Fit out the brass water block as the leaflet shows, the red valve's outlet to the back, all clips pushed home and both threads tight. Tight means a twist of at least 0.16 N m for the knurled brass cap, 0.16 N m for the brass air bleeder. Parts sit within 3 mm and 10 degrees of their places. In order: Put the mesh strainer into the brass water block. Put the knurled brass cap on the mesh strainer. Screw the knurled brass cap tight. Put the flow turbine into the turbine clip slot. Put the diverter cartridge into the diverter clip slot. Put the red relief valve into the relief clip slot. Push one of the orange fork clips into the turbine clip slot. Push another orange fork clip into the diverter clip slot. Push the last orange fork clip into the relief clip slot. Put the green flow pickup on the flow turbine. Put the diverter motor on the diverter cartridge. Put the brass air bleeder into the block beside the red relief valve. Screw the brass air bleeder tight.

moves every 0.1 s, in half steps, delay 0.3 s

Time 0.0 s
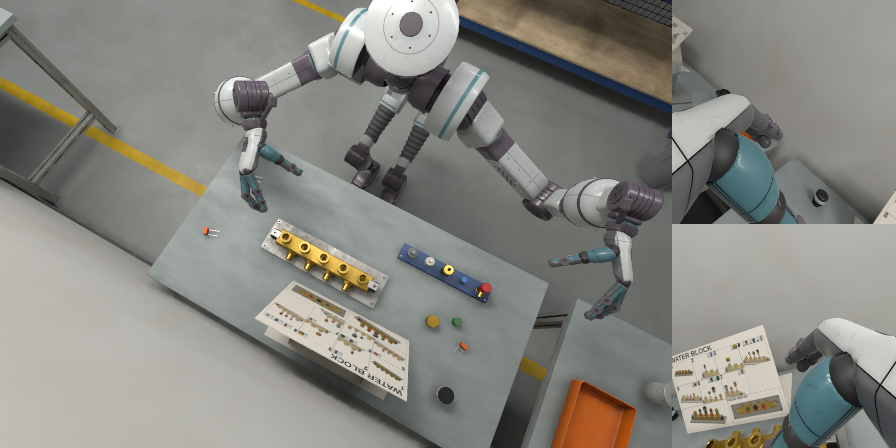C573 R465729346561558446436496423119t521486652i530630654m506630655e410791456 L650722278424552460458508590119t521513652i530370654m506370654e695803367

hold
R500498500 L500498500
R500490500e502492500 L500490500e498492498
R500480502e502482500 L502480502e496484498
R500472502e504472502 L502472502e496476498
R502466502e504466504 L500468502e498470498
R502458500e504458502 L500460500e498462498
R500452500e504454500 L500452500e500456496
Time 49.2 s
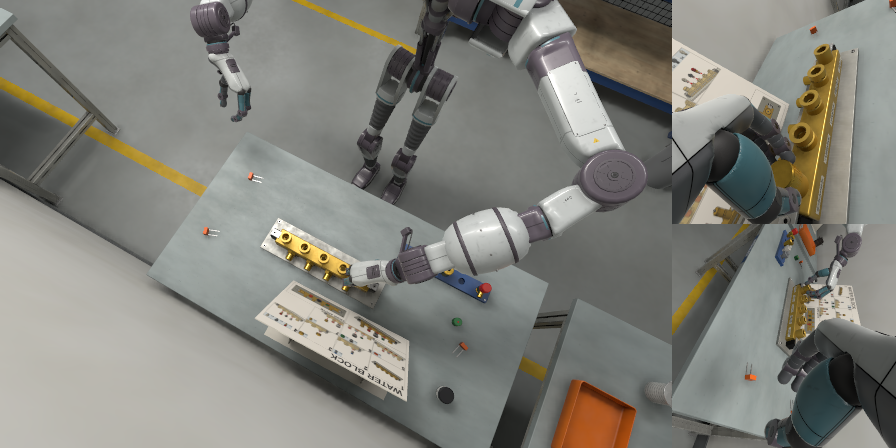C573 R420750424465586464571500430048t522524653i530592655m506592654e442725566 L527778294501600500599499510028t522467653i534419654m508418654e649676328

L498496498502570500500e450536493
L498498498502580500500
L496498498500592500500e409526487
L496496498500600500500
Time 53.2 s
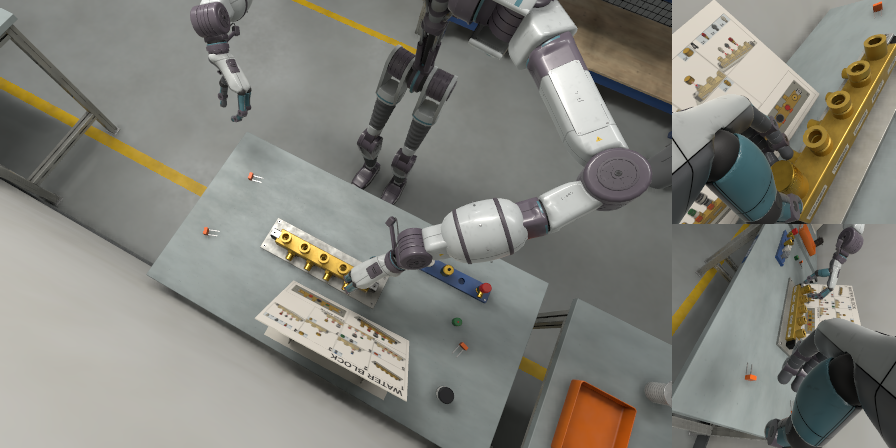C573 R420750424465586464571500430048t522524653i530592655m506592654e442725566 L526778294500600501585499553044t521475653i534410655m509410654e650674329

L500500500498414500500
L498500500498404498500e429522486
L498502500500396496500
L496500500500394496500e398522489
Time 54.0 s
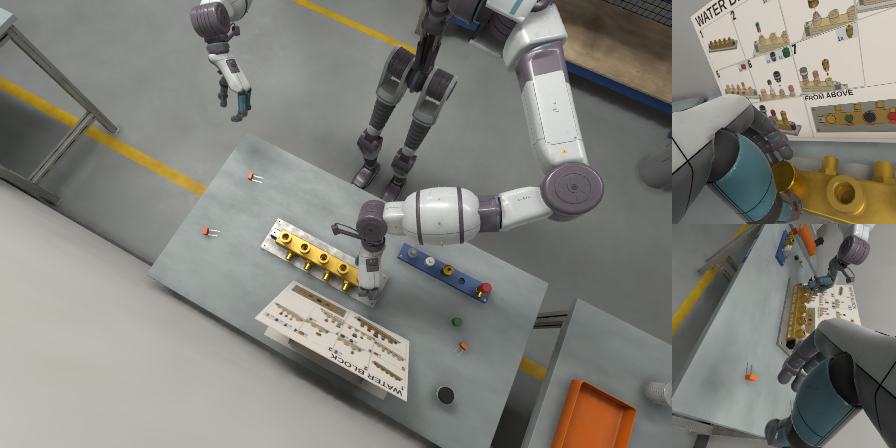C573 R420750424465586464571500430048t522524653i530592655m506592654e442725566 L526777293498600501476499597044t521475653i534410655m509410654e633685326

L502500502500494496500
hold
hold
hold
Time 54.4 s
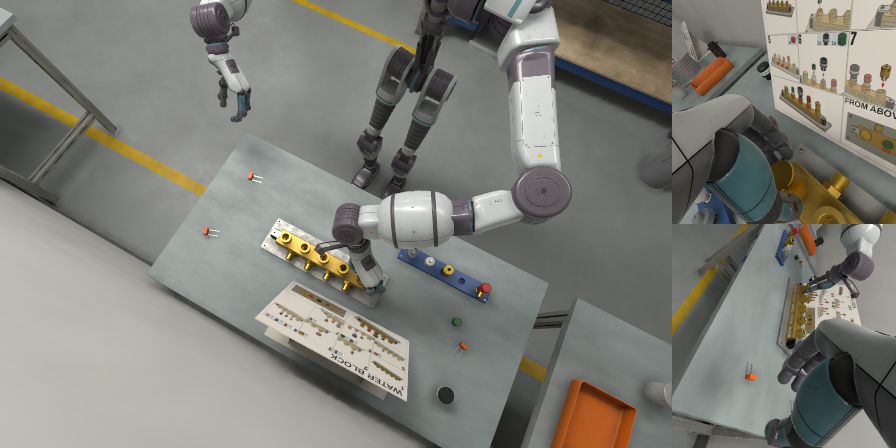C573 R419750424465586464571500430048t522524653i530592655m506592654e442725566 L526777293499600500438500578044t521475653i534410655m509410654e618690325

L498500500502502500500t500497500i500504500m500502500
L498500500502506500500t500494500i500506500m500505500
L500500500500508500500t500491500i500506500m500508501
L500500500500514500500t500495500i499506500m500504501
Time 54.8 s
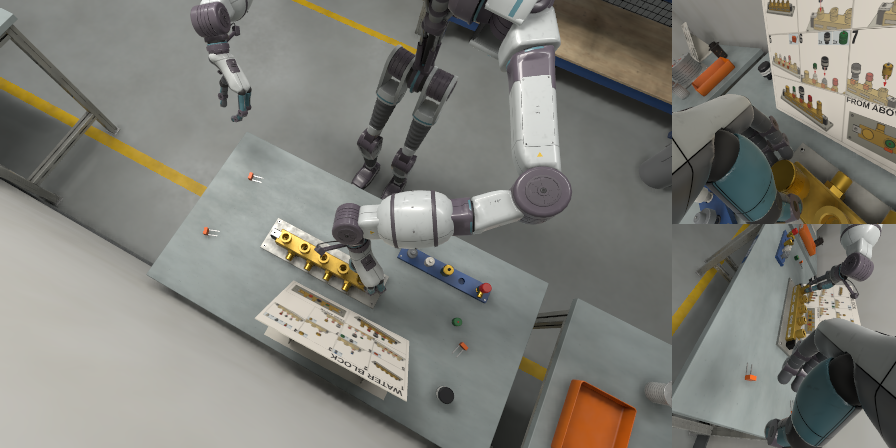C573 R420750424465586464571500430048t522524653i530592655m506592654e442725566 L527778293500600500438500578044t521475653i534410655m509410654e618689325

L500500500500550500500t500501500i500506500m500505500e542482498
L500500498500588500500t500495499i499503499m500503499
L502500500500608502500t501484496i499507498m500508497e602468505
L502500502500612504500t502472492i498510496m500511495
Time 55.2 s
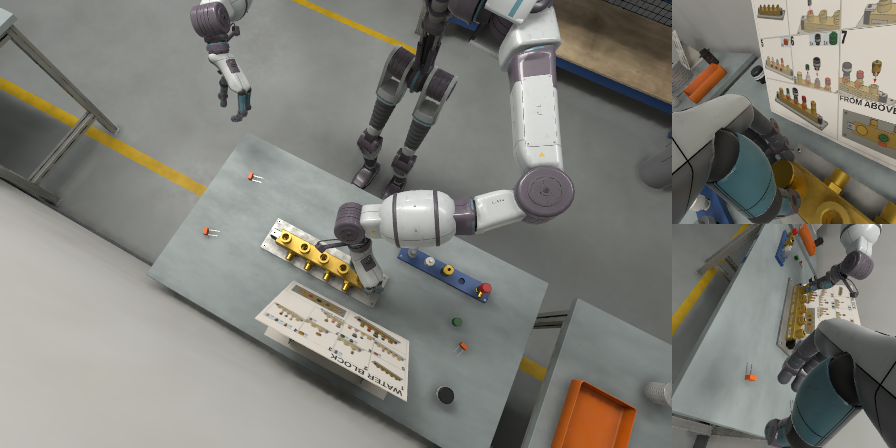C573 R420750424465586464571500430048t522524653i530592655m506592654e442725566 L526778293500600501447499585032t521469654i534417655m509415655e619689325

L502498500500608504500t502471491i499511497m500512495e599474513
L502498498500604504500t502471491i499512496m500513495
L502496498502590504500e561474513
L500496498502574504500
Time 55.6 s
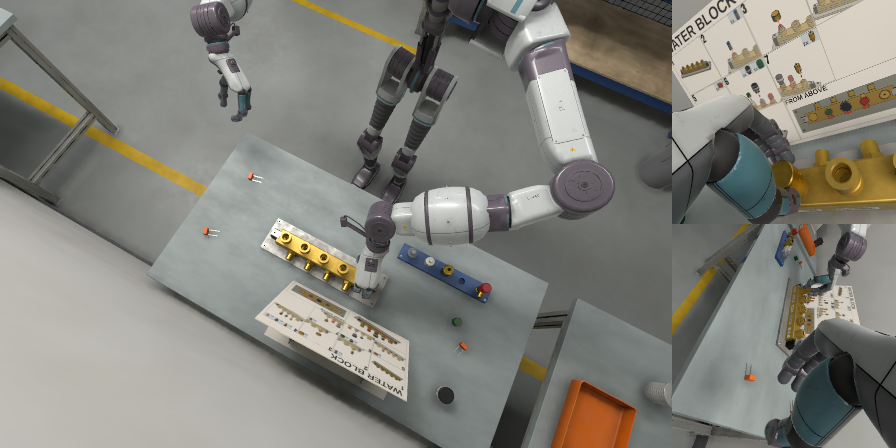C573 R420750424465586464571500430048t522524653i530592655m506592654e442725566 L526778293502600500522499598029t522468653i533419654m509417654e637683326

L500498498502564502500e514462503
L500498498502558502500e498456498
L500496498502550502500
L500496498502544502500
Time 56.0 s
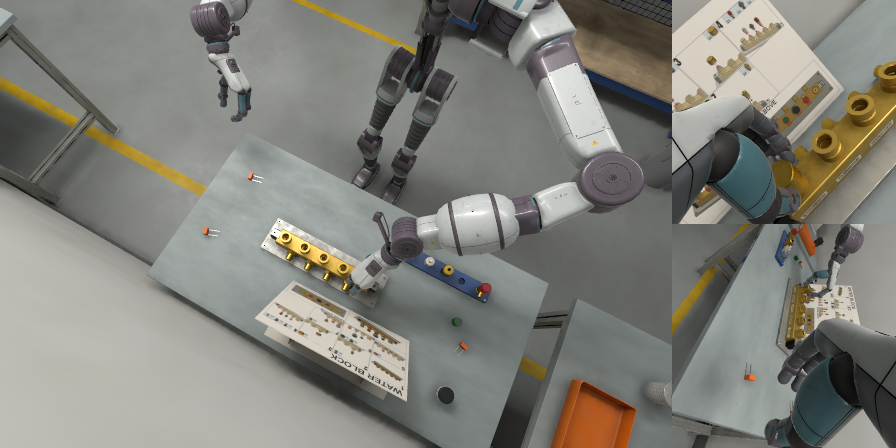C573 R420750424465586464571500430048t522524653i530592655m506592654e442725566 L526778294501600500575499566028t522467653i534419654m509417654e649678329

L498496496502542502500
L498496496500540502500e502520500
L498496496500540502500
L498496496502544500500
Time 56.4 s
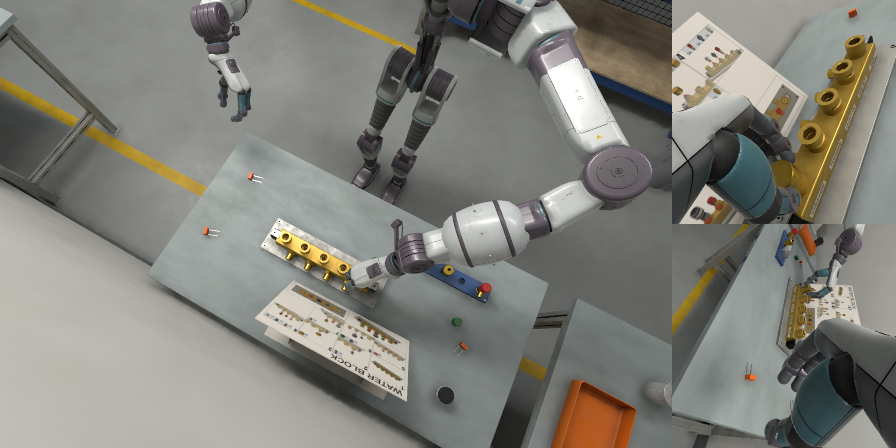C573 R420750424465586464571500430048t522524653i530592655m506592654e442725566 L527778294501600500594499535028t522467653i535419654m509417654e648671328

L498496496502548500500
L498496498502552502500
L498496498502554502500
L496496498502562500500e458536494
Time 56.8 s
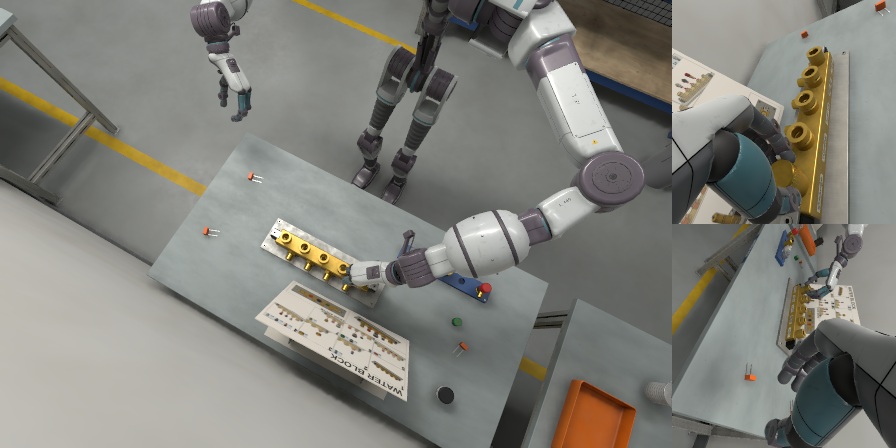C573 R420750424465586464571500430048t522524653i530592655m506592654e442725566 L527778293501600500600499503028t522467653i535419654m509417654e649677328

L496496498500578500500
L496496498500590500500e412528489
L496496498502602500500
L496496498502610498500t501473492i497512497e368512493
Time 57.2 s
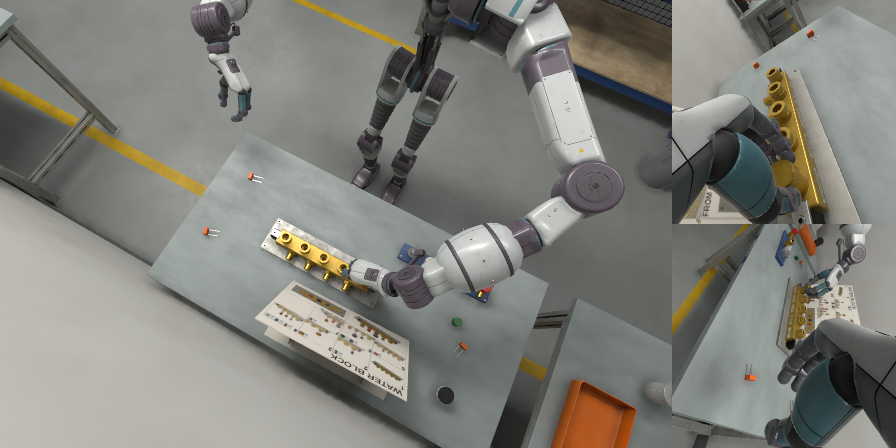C573 R420750424465586464571500430048t522524653i530592655m506592654e442725566 L527778293500600500592500460028t522467653i535419654m509417654e644686328

L496496500502612498500
L496496500500612498500e368496503
L496498502498612496500t496475492i498515496
L498496502498614496500e395484510
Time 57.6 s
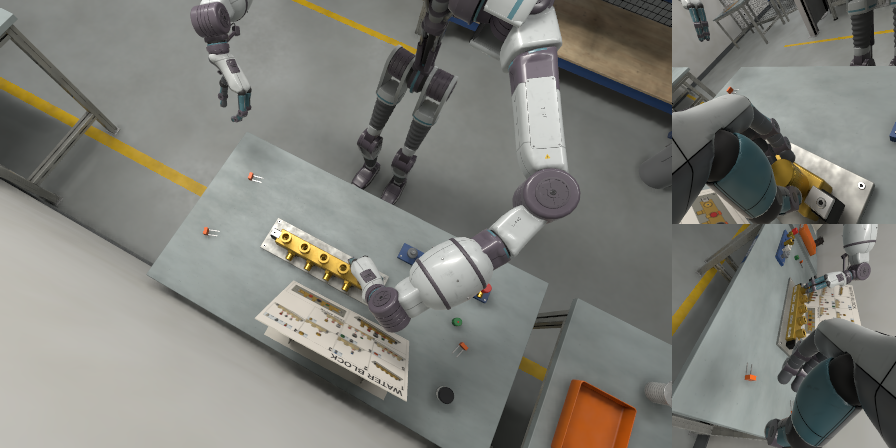C573 R420750424465586464571500430048t522524653i530592655m506592654e442725566 L527778293499600500539500408029t525466653i534417655m509417655e624692326

L496496502498614496500t490477492i499514496
L496496500498604496500t485477493i499512497m500511496e441476509
L492496502498564496500t484479493i499508498m500512496
L492496504498526496500t483481493m500511496
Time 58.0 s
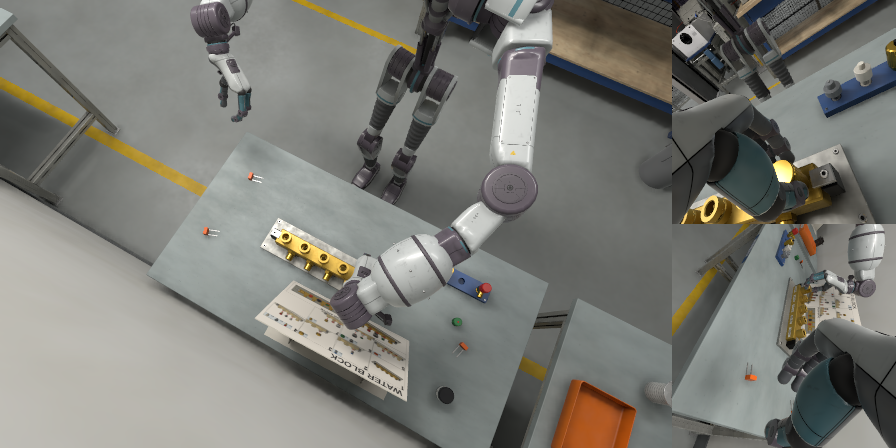C573 R420750424465586464571500430048t522524653i530592655m506592654e442725565 L527778293498600501459500409025t533464653i533419654m508418654e601691327

Lt482483494i499506498m500513495
L490496507500502500500t483485495i500503499m501511496
L498498502500500500500t483487495
Li500502499
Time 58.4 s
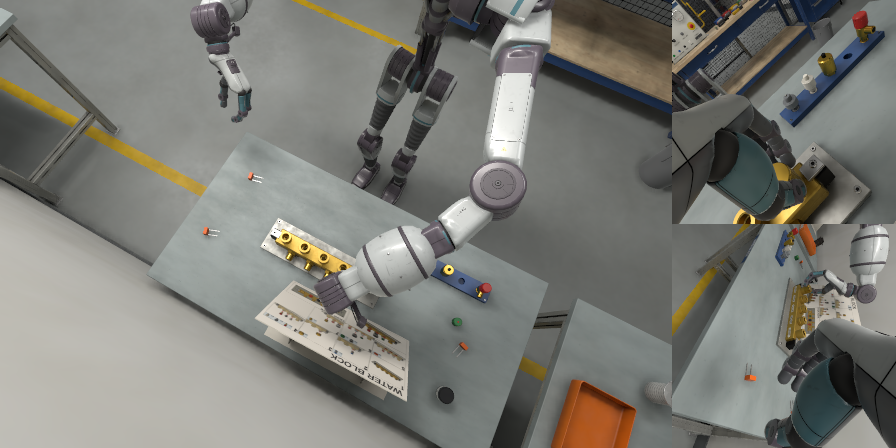C573 R420750424465586464571500430048t522524653i530592655m506592654e442725565 L528778292500600501428501431021t532462652i533423654m508417655e594688328

hold
Li499502499
L492498508t493490497m500510496
L487498511500500500500t496496499i500501500m500504499
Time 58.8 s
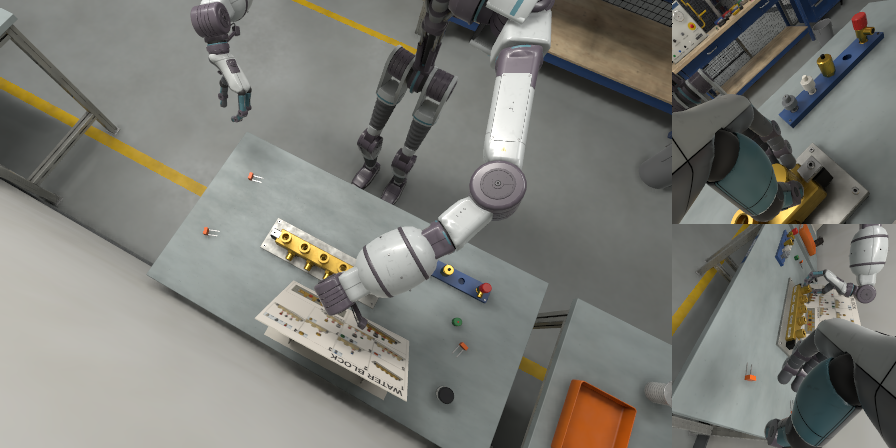C573 R420750424465586464571500430048t522524653i530592655m506592654e442725566 L528778291500600501428501430021t528462652i534425653m509416655e594688328

L483496513500498500500t500501500i501499500m500499500
L483496513500496502500
L487496511500490502500t498501500i500499500
L492498508500462500500i499500500m500500499
L492498506502430500500t497501500i499499500m500498500e524514497
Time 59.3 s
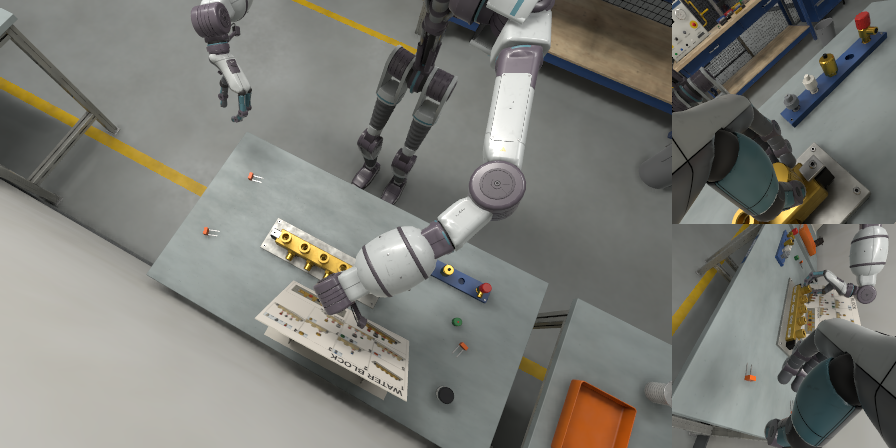C573 R420750424465586464571500430048t522524653i530592655m506592654e442725566 L528778292501600500430501429024t531464653i534423653m510414655e593688328

L494498504502412502500t495506500i499495500m500494500e544514494
L496498502500408502500t492508500i499492500
L500498500500406502500t491509500i498491500m499498500e581510492
L504502500502406502500t494505500i498492500
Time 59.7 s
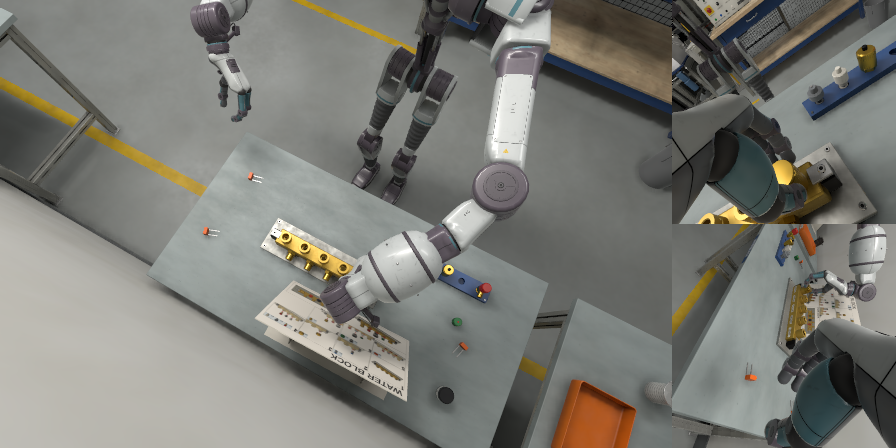C573 R420751424465586464571500430048t522524653i530592655m506592654e442725566 L527778292501600500459500409031t529467653i535418654m510413655e596690328

L504498498502408502500t498501500i499498500e604502493
L504500500502408502500i500501500
L502500500502408504500t501499500e612492502
L502498500500412504500
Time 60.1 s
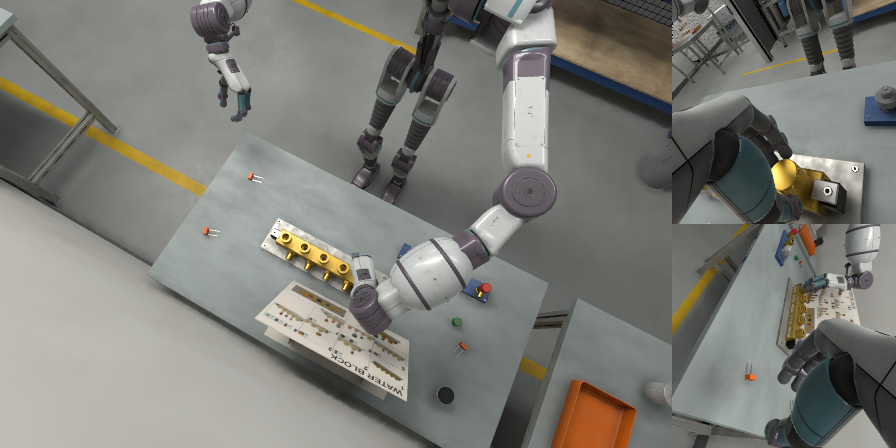C573 R420750424465586464571500430048t522524653i530592655m506592654e442725566 L526777293501600499526499404047t521476653i533407654m509409655e611692326

L502496500500442504500
hold
hold
hold
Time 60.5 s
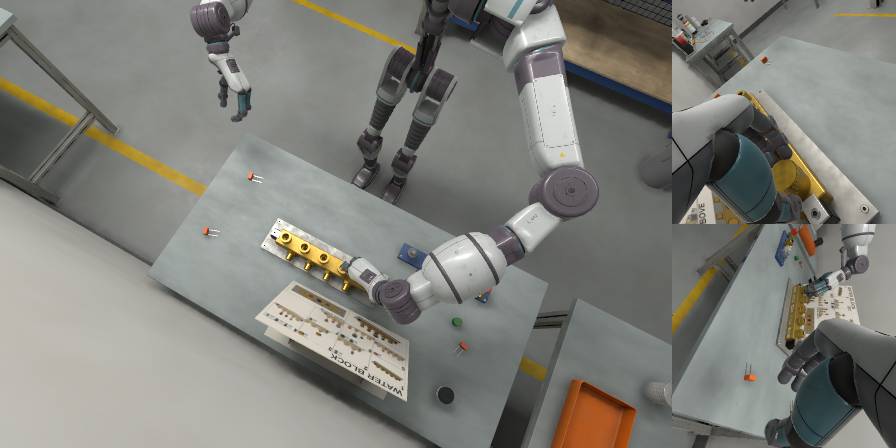C573 R420750424465586464571500430048t522524653i530592655m506592654e442725566 L526777293502600500579499439045t521475653i533409654m509409655e633690326

hold
hold
L504498500
L504498500
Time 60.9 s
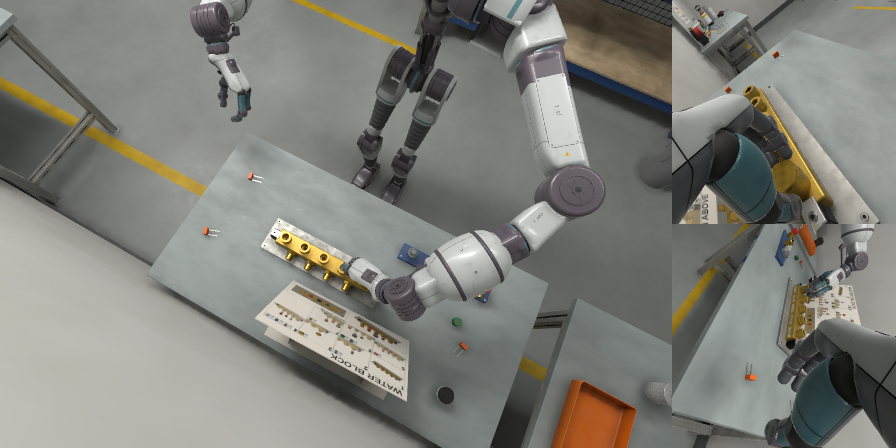C573 R420751424465586464571500430048t522524653i530592655m506592654e442725566 L526778293500600500581500442045t521475653i533409654m509409655e637690327

L502500500
hold
hold
hold
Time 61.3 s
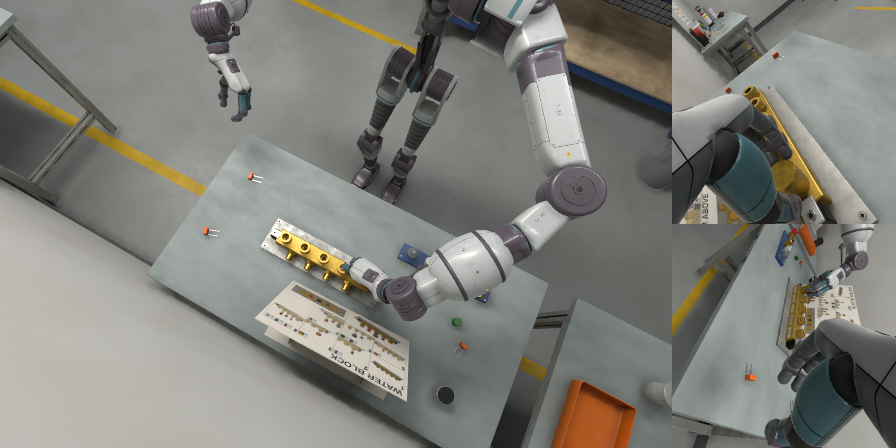C573 R420750424465586464571500430048t522524653i530592655m506592654e442725566 L527777293500600500581500442045t521475653i533409654m509409655e637690327

L500500500500502500500t500498500i501501500m500503499
L500500500500504500500t500495500i501505500m500507499
L500500500500506500500t500491500i500508500m500510500
L500500500500514500500t500491500i500510500m500504500
L500500500500544500500t500497500i500504500m500499500e450504495
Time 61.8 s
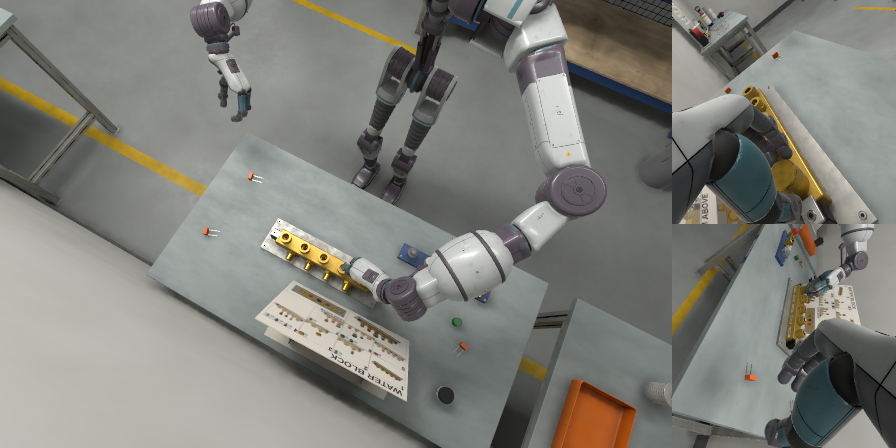C573 R420750424465586464571500430048t522524653i530592655m506592654e442725566 L527777293500600500581500441044t521474653i533409654m509410655e637690327

L500502500500576500500t500497499i499500500m500503499
L498502500500592498500t501487496i499505498m500510497e390506494
L498502500500596498500t501477493i498511497m500515495
L496498500500598498500t501474492i499511497m500514495e388496502
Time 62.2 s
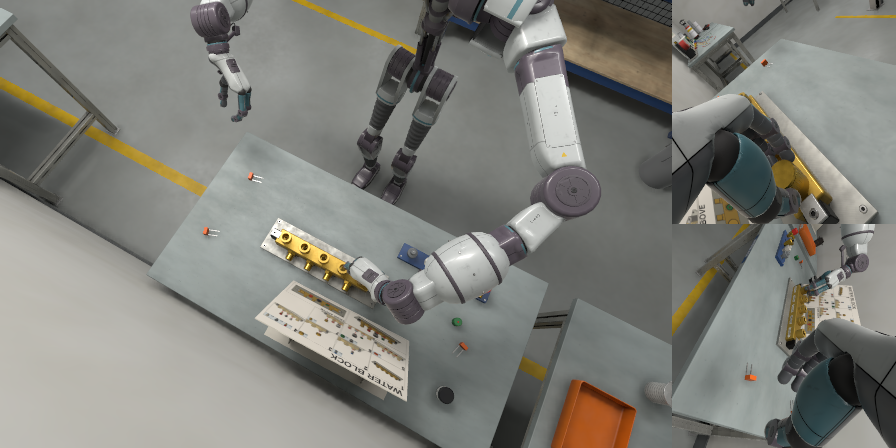C573 R420750424465586464571500430048t522524653i530592655m506592654e442725566 L527777293499600500570500429032t522468653i534416655m509415655e632691327

L500498500498598496500t497475492i499511497
L504498500498598496500t491476493i499512497e409486509
L500498502500472502500t488478493e524500497
Lt486478493
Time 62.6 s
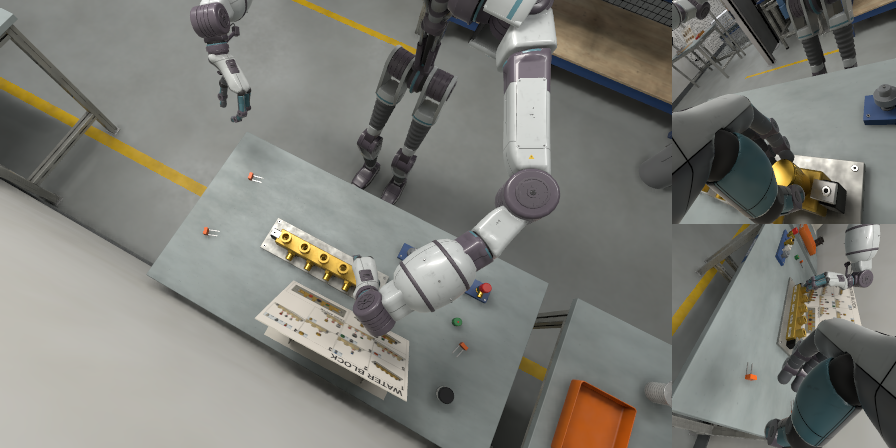C573 R419751424465586464571500430048t522524653i530592655m506592654e442725566 L526778293498600501508501400027t530466652i533416654m508419654e611692326

hold
Li499506498m500516494
hold
Lt496486496i499503499m500510497
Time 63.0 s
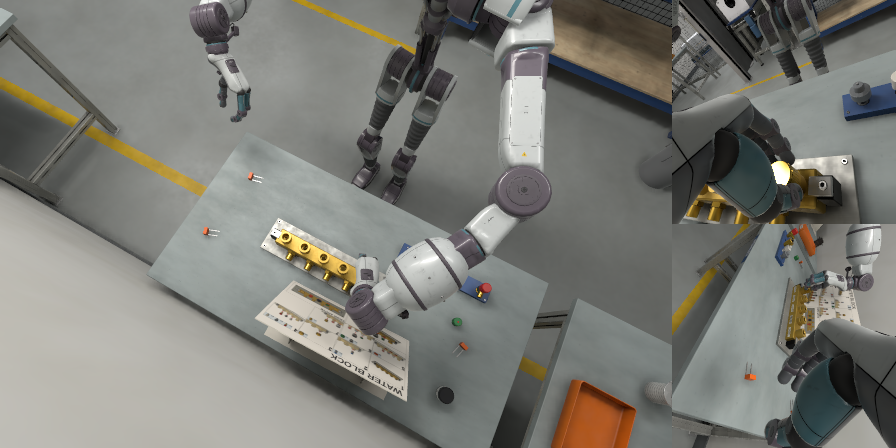C573 R420750424465586464572500430048t522524653i530592655m506592654e442725565 L528777293498600500501500400026t525465653i534420653m509415655e609692326

L490496501t499497500i500501500m499502500
Lt499500500i499500500m499499500
L490496501t499500500i500499500
L492496502t498500500m500499500
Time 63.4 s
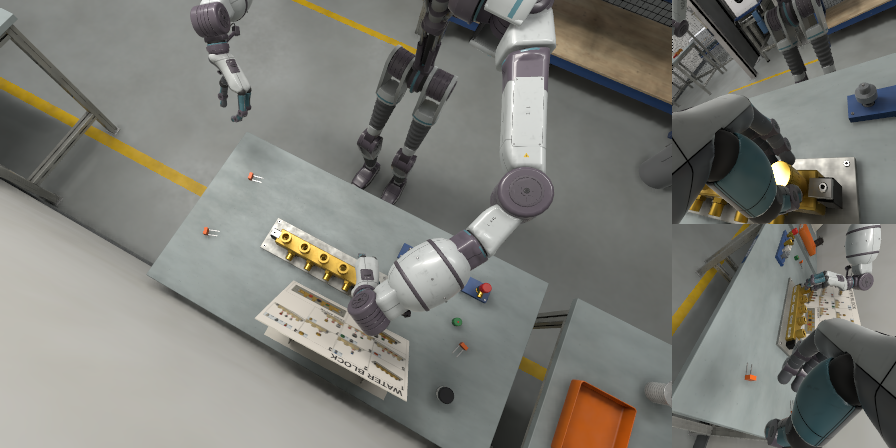C573 R420750424465586464571500430048t522524653i530592655m506592654e442725565 L528777293498600501503501400027t525465653i534420653m510415655e610692326

L494494502t498500499i500500499m500498500
Lt498502499i499497500m500495500
Lt496506499i499493500m500494500
Lt495506500i499491501m500497500
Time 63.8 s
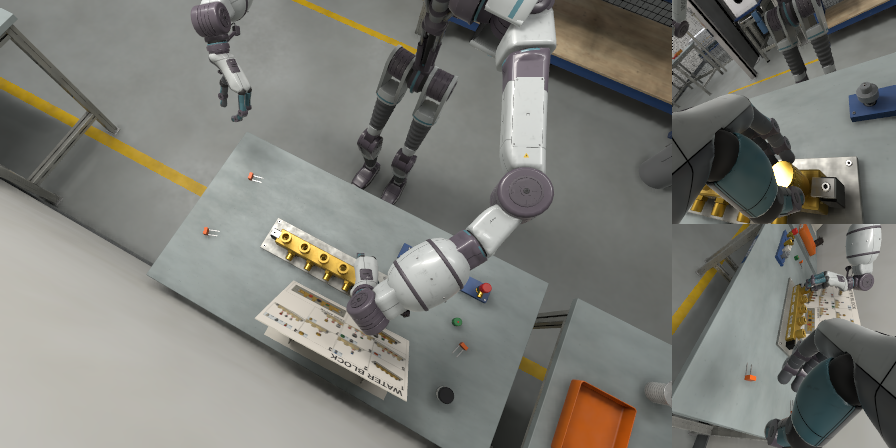C573 R420750424465586464571500430048t522524653i530592655m506592654e442725566 L527777293498600501502501400032t526469654i534418654m509414655e609692326

Lt496505500i500494501
Lt499501501i500498501
L500500498
L500498498t501499500
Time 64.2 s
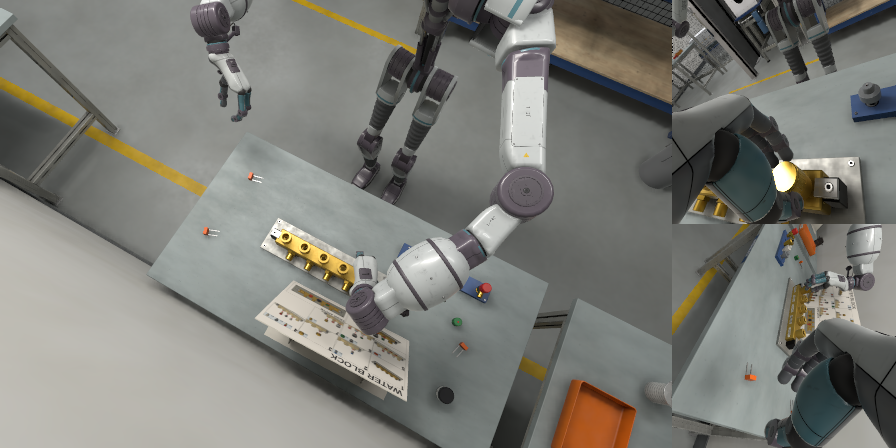C573 R420750424465586464571500430048t522524653i530592655m506592654e442725566 L526776293498600501503501400044t522474653i533411654m509409655e609692326

L500486500
L500470500
L510466503500498502500
L524474507502496504500
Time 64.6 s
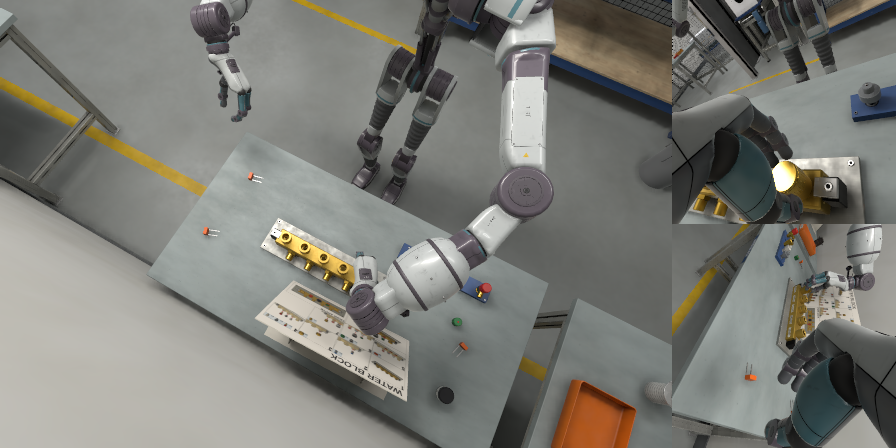C573 R420750424465586464571500430048t522524653i530592655m506592654e442725566 L526776293498600501503501400046t521475654i533409655m509409655e609692326

L549486513501494510500
L573490518499492518500e624490501
L593494525499490522500e652492512
L603496529499488526500e659498524
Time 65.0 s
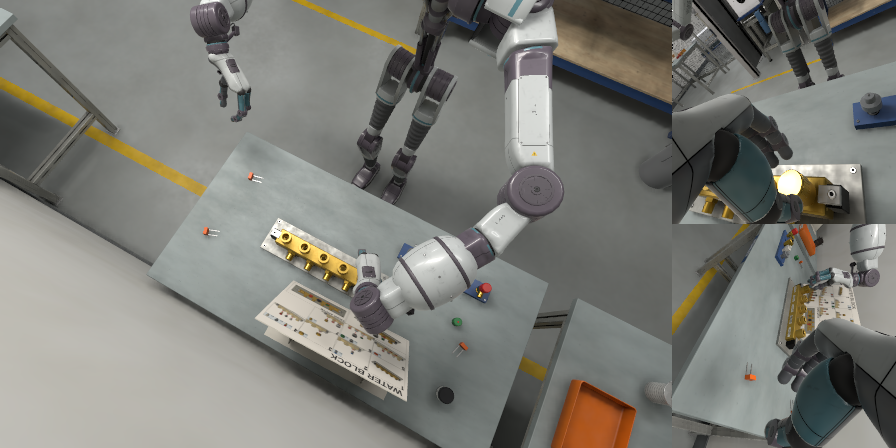C573 R420751424465586464571500430048t522524653i530592655m506592654e442725566 L529770294496600501504501400045t522475653i533409655m509409655e615689326

L605500530499488526500e658500536
L605504530499488526500e652500546
L603508529499488526500e643502556
L601508527497488526500e635496563
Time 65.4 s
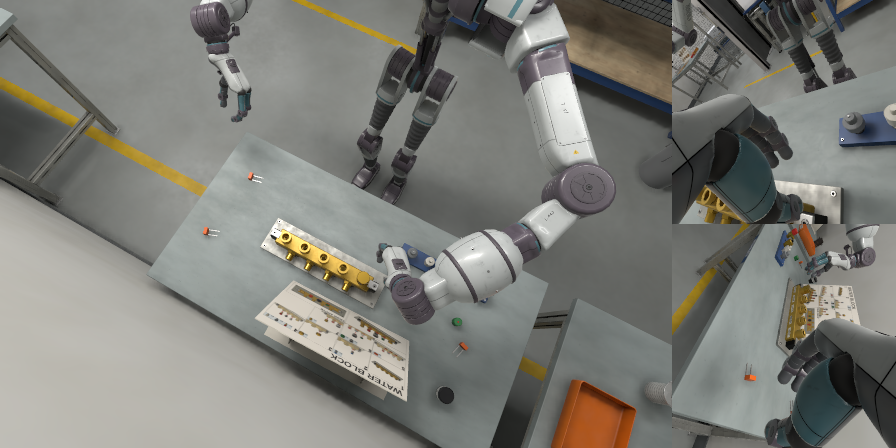C573 R420750424465586464571500430048t522524653i530592655m506592654e442725566 L546769298482598498511500401045t522475653i533409655m509409655e644688328

L599514529497488524500
L591520527497490522500
L565522519499494516500
L539524512499496510500
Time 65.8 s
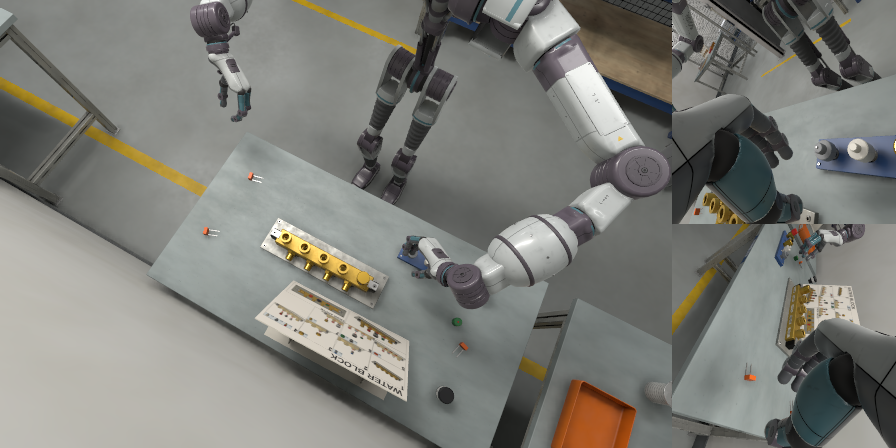C573 R420750424465586464571500430048t522524653i530592655m506592654e442725566 L567770305464593492520500402045t522475653i533409655m509409655e675687340

L516520505
hold
hold
hold
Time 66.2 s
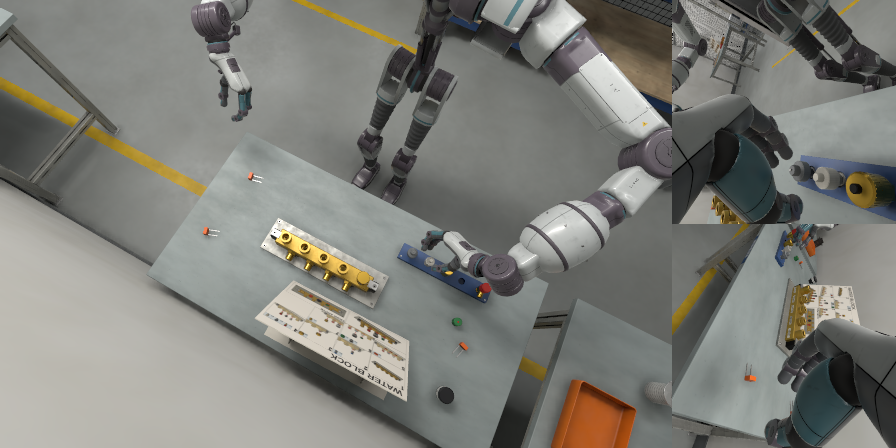C573 R420750424465586464571500430048t522524653i530592655m506592654e442725566 L581774309454588488526501403045t522475653i533409655m509409655e691686350

L502500500
hold
hold
L496500500
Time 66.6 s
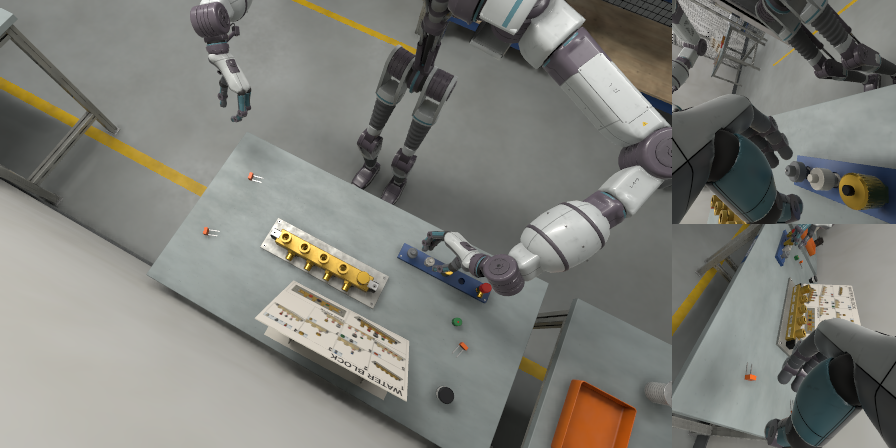C573 R420750424465586464571500430048t522524653i530592655m506592654e442725566 L581775309454588488526501403045t522475653i533409655m509409655e692687350

hold
hold
hold
L504506498502500494500t500498500i500503500m500503500
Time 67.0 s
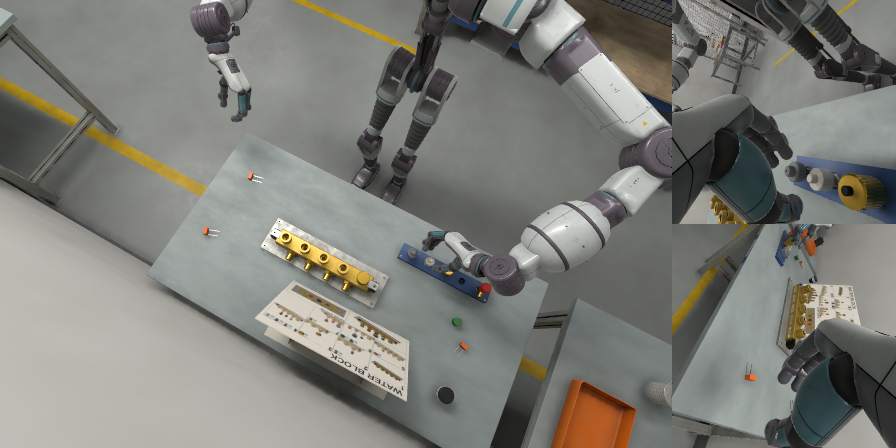C573 R420750424465586464571500430048t522524653i530592655m506592654e442725566 L581775309454588488526501403045t522475653i533409655m509409655e692687350

L506514494505500488500t500497500m500502500
L504526494507502482500t500489498i500507498m500506498
L504536496509502480500t500498500i500501500m500501500
L500540498507500480500t500496499i500503499m500503499
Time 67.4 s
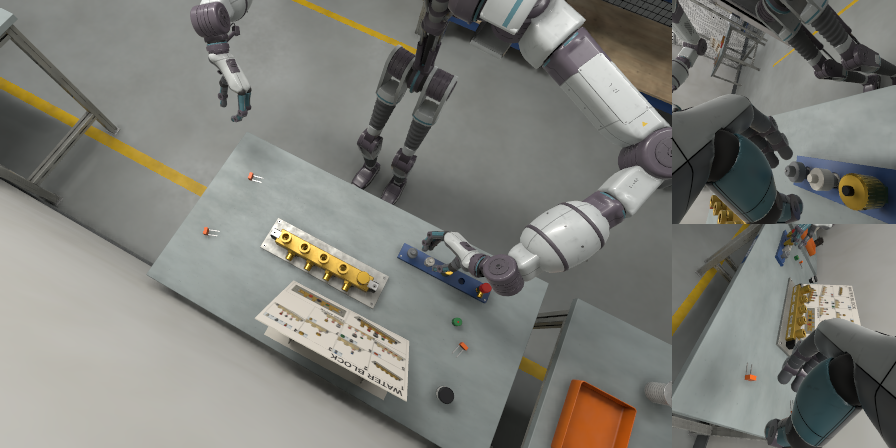C573 R420750424465586464571500430048t522524653i530592655m506592654e442725566 L582776309455589489526501404045t522475653i533410655m509410655e691687350

L498538498505500482500t500504501i500498501m500499501e463508476
L498528500505502486500
L498520500505502490500
L500512500502500494500
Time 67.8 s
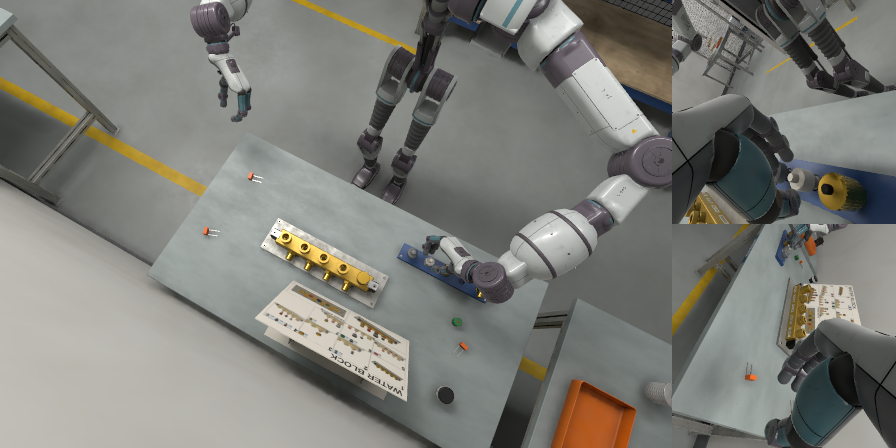C573 R420751424465586464571500430048t522524653i530592655m506592654e442725566 L583783308467594494526503403035t522469652i533414654m509413654e685690346

hold
hold
hold
hold
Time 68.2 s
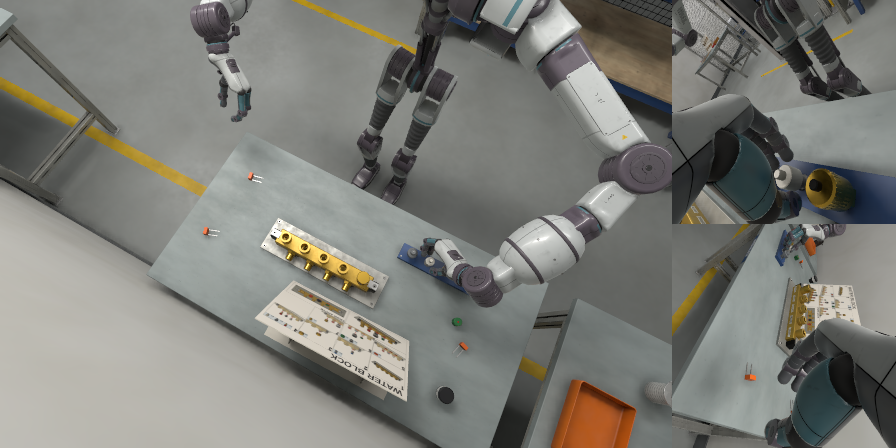C573 R420750424465586464571500430048t522524653i530592655m506592654e442725566 L583788308474597497525504403038t522472653i533413655m509413655e680691343

hold
L498500500
hold
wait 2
Lt500496500i500504500m500504500
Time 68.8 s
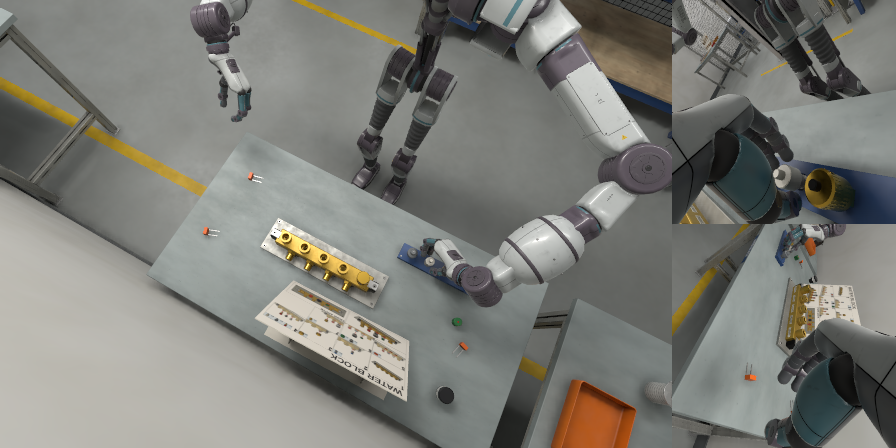C573 R420750424465586464571500430048t522524653i530592655m506592654e442725566 L583788308474597497525504403038t522472653i533413655m509413655e680691343

Lt500493500i500508500m500507500
Lt500490500i500511500m500510500
Lt500490500i500506500m500505500
Lt500501500i500503500m500506500
Lt501495498i500506498m500503498
Lt502481494i499512496m500509496
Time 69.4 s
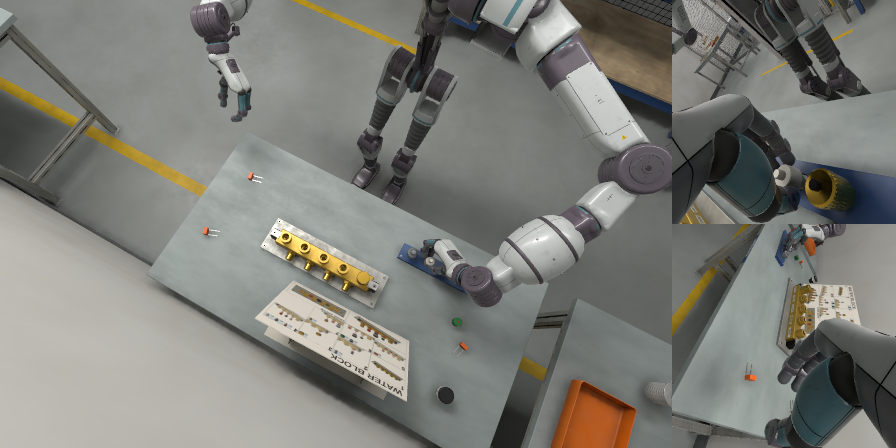C573 R420750424465586464571500430048t522524653i530592655m506592654e442725566 L583788308474597497525504403023t522465653i533421655m509421655e680691343

Lt503469489i498516494m499512494
Lt502475492i498513496m499509496
Lt503475492i498514496m499510496
L500496500
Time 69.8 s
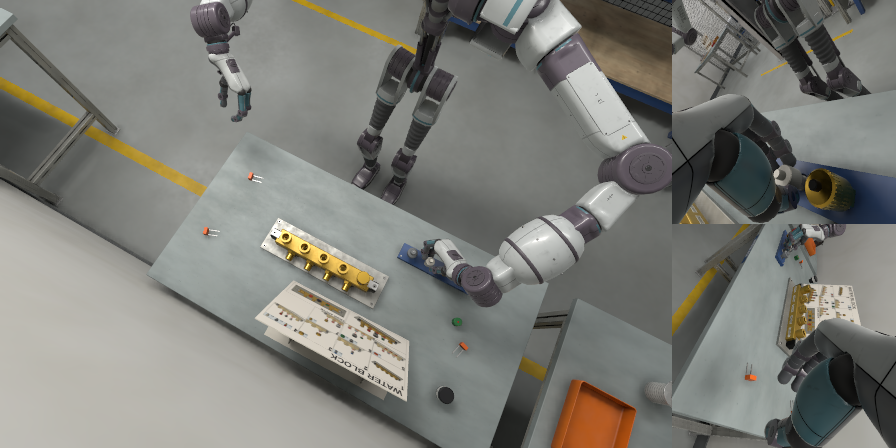C573 R420750424465586464571500430048t522524653i530592655m506592654e442725566 L583788308474597497525504403020t521464653i534423655m509424654e680691343

L500478500i497514495
L498458500
L490438499
L480426499500498500500t503477493m500509497
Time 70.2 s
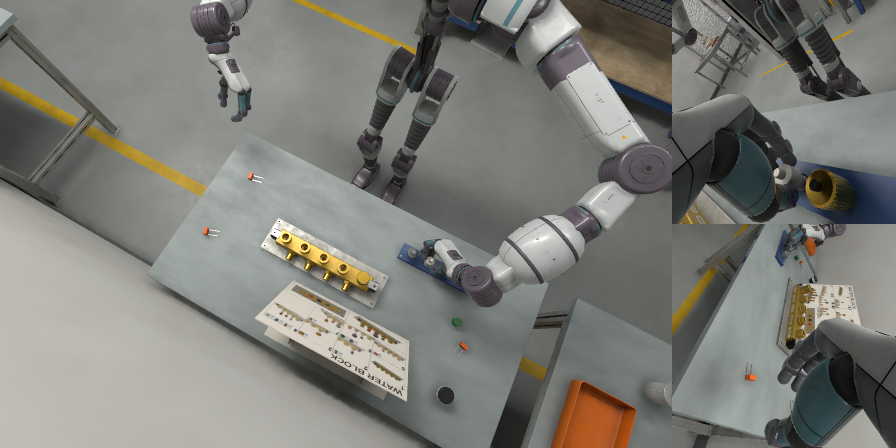C573 R420750424465586464571500430048t522524653i530592655m506592654e442725566 L583787308474597497525504403018t521463653i535423655m508424654e680691343

L460426496500494500500e490476491
L440438495500492500500
L420452492500490500500i498514496
L408466491502488500500
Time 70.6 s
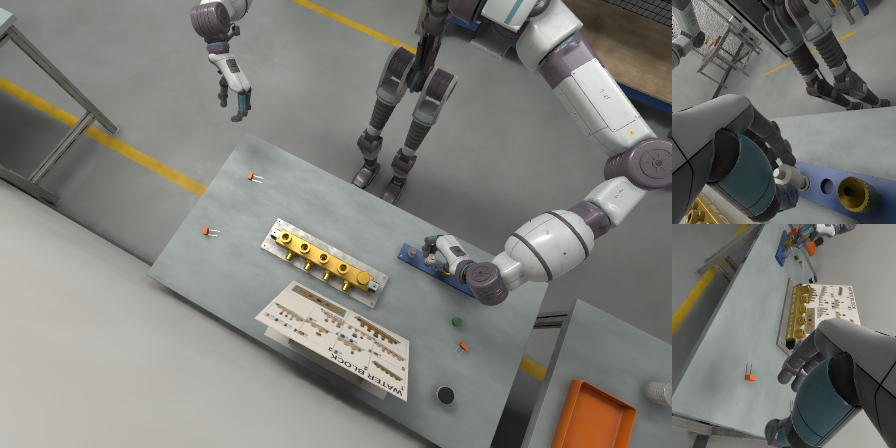C573 R420750424465586464571500430048t522524653i530592655m506592654e442725566 L580773308474597496527503404019t521463653i534423655m508424654e682688343

L400476491502488500500
L400484491500488500500t503475492i498515495m500510496e436500469
L400492493498486502500t503472490i497516494m500511495e435498471
L400494493498486502500t503470489i497518493m499512494e433502474
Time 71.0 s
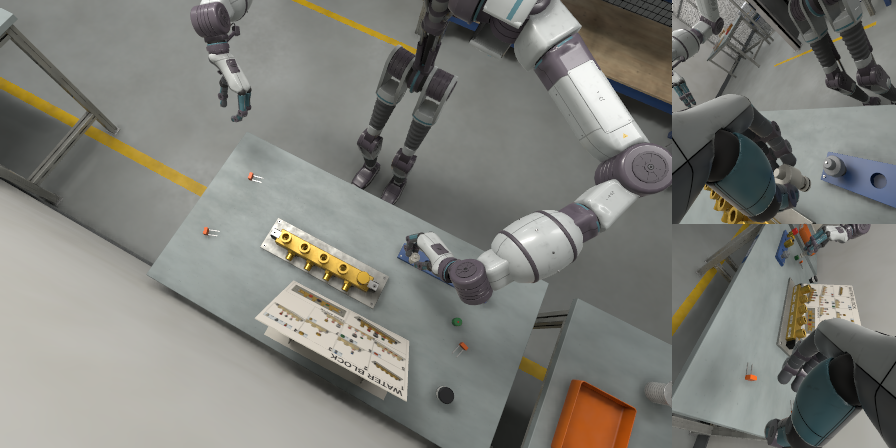C573 R420750424465586464571500430048t522524653i530592655m506592654e442725566 L562764306475597495534504406019t522463653i534422655m508424654e674685338

L398496493500486502500t503471490i497517494m499512495e429506476
L398498491500486502500e427506478
L400504491498486502500t504470489m500511495e425508480
L402502491498488502500e427506484
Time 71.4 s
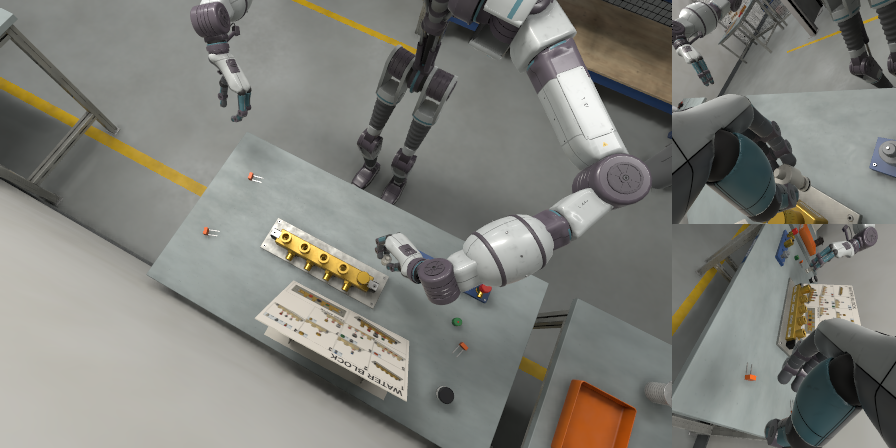C573 R420750424465586464571500430048t522524653i530592655m506592654e442725566 L540762304476597493543504410018t522463653i534423655m508425654e659686332

L414506493498490502500t504472490e433508488
L430512494498490502500e444508491
L458514496
L482516497t503473491i497516495m499510496
